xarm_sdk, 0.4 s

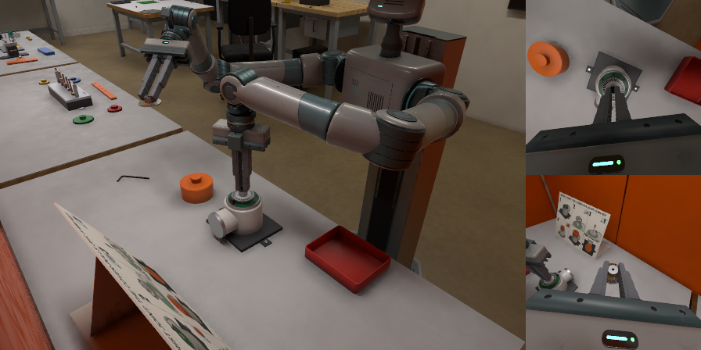R 794 -103 327, 62 56 -56, 67 -74 0, 22. L 649 123 132, 0 0 -100, -66 75 0, 8. Base. Camera 1019 852 665, -43 -73 -52, -86 51 0
right.set_servo_cartesian([793.9, -102.6, 327.2, 180.0, -56.2, 42.2])
right.set_gripper_position(144)
left.set_servo_cartesian([649.2, 123.1, 132.4, -179.8, -0.1, -138.9])
left.set_gripper_position(55)
base.move(0.0, 0.0, 0.0)

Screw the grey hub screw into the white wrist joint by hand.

right.set_servo_cartesian([793.8, -102.8, 327.4, 179.9, -56.2, 42.3])
right.set_gripper_position(0)
left.set_servo_cartesian([648.2, 123.1, 132.4, -179.9, -0.1, -139.1])
left.set_gripper_position(175)
base.move(-0.1, -0.1, 0.0)
